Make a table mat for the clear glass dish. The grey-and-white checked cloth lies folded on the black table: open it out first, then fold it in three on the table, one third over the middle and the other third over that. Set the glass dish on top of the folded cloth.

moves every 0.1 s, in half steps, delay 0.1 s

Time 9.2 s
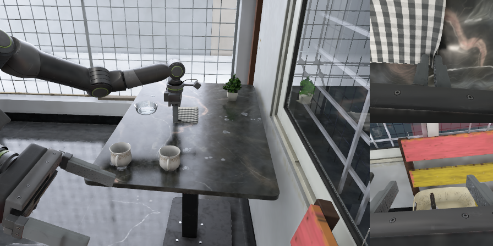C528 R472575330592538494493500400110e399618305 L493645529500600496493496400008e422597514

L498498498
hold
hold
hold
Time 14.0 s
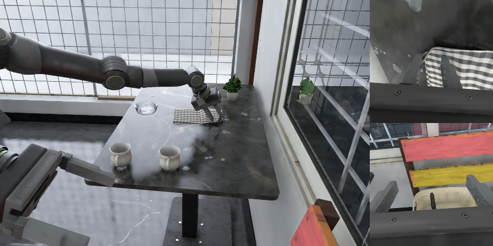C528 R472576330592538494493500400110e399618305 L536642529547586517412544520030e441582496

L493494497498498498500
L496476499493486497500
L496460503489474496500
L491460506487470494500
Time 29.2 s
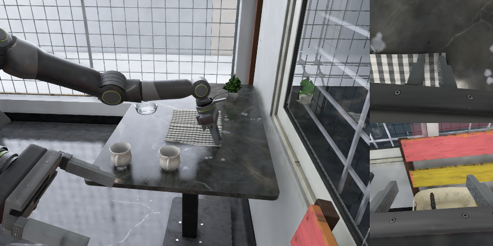C528 R472576330592538494493500400110e399618305 L533645488533594493479500402019e441591484

L479436530500498502500
L466450557501496504500
L458466577501496506500
L451478585499496506500
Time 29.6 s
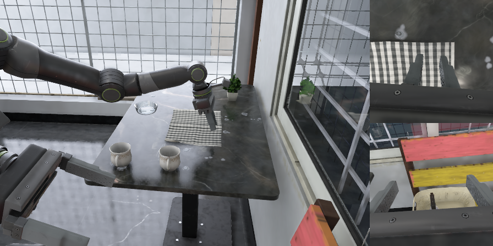C528 R472576330592538494493500400110e399618305 L528633497532595495481501402025e439591491

L448486589499494506500
L450490589501494506500
L450494589501496504500
L450496589501496504500
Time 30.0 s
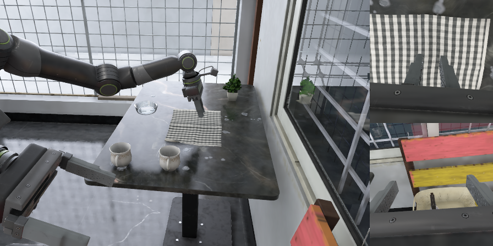C528 R472575330592538494493500400110e399618305 L517631517527596496485500401025e432592504

L448500589501496506500
L449502587501496506500
L449506587501496504500
L449508585501496504500
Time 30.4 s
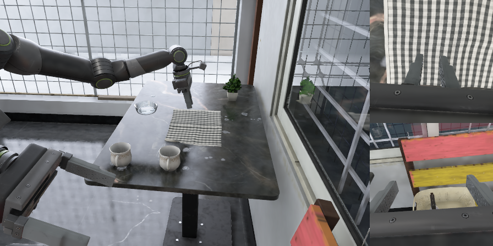C528 R472575330592538494493500400110e399618305 L507631537524597497488500401025e425590516

L452512580
L457516573500498502500
L461522564
L469522551502498502500
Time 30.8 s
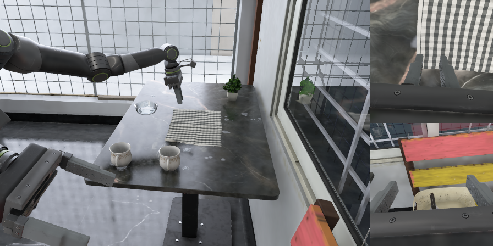C528 R472575330592538494493500400110e399618305 L497635555522598497490500401025e419586524

L481512528
L493502507
hold
L497496496
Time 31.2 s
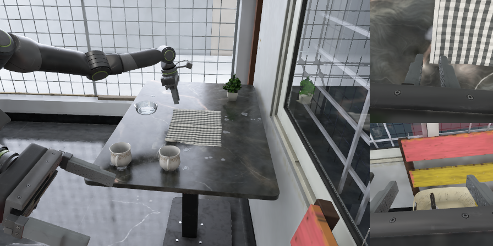C528 R472576330592538494493500400110e399618305 L494638560521598498490500400025e418585525

L497498496
L497514496497500505500
L497528494493500507500
L497526493
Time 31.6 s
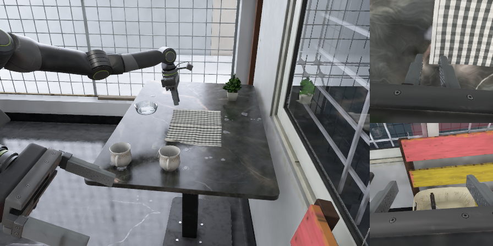C528 R472575330592538494493500400110e399618305 L494640560519598496490498400025e420584524

L495520495498500502500
L495516497
L497510496
L495504497
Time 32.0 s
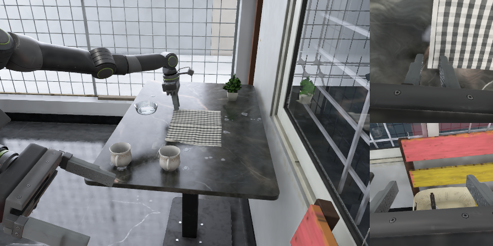C528 R472575330592538494493500400110e399618305 L494645560517598495490496401025e424582521

L496500499
hold
hold
hold
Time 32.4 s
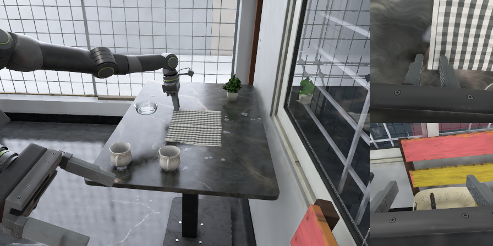C528 R472575330592538494493500400110e399618305 L494646560517598495490496401025e425581520

hold
L495496497500500500497
hold
L495498497502500500496
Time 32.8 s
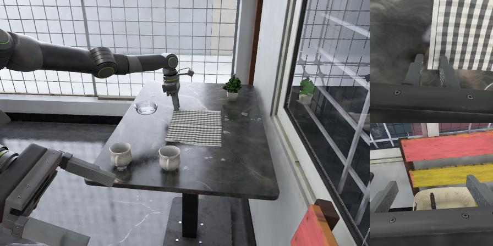C528 R472576330592538494493500400110e399618305 L494646560517598495490496401025e425581520

hold
hold
L495498497500500500497
hold
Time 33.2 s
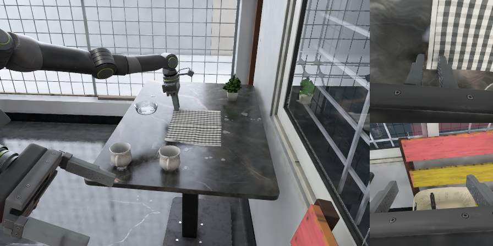C528 R472575330592538494493500400110e399618305 L494646560517598495490497401018e425582521

L497498496500500500497
hold
L495498497500500500497
hold
